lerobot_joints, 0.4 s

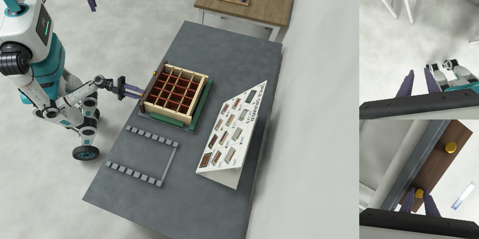R joints -3 6 -20 107 -77 -52 141, 554 -288 51, 86 -50 0, 20 36 91, 29. L joints -38 110 61 125 115 -97 47, 331 301 196, 0 0 -100, -9 -100 0, 34. Torso joints 353. Base. Camera 624 -1028 1021, 9 50 -86, 99 -17 0
{"right_j1.pos": -2.9, "right_j2.pos": 5.6, "right_j3.pos": -20.0, "right_j4.pos": 106.7, "right_j5.pos": -76.6, "right_j6.pos": -52.4, "right_j7.pos": 140.7, "right_grip.pos": 23, "left_j1.pos": -38.5, "left_j2.pos": 110.3, "left_j3.pos": 61.0, "left_j4.pos": 124.9, "left_j5.pos": 115.0, "left_j6.pos": -96.9, "left_j7.pos": 47.3, "left_grip.pos": 27, "t1.pos": 353.1, "forward.pos": 0.0, "left.pos": 0.0, "turn_left.pos": 0.0}

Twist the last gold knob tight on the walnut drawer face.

{"right_j1.pos": -2.9, "right_j2.pos": 5.6, "right_j3.pos": -20.1, "right_j4.pos": 106.7, "right_j5.pos": -76.6, "right_j6.pos": -52.4, "right_j7.pos": 140.7, "right_grip.pos": 35, "left_j1.pos": -38.5, "left_j2.pos": 110.3, "left_j3.pos": 61.0, "left_j4.pos": 124.9, "left_j5.pos": 115.0, "left_j6.pos": -96.9, "left_j7.pos": 47.3, "left_grip.pos": 27, "t1.pos": 353.1, "forward.pos": 0.2, "left.pos": 0.0, "turn_left.pos": 0.0}
